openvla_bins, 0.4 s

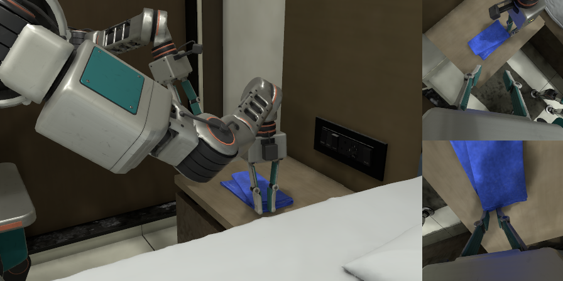R 131 157 1185, 6 97 22, 95 -12 28, 21. L -46 -52 1274, 39 91 14, -44 32 -84, 60. Camera 588, -1 -94 -35

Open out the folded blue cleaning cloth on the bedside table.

130 128 129 128 128 127 19 128 128 128 128 128 128 107
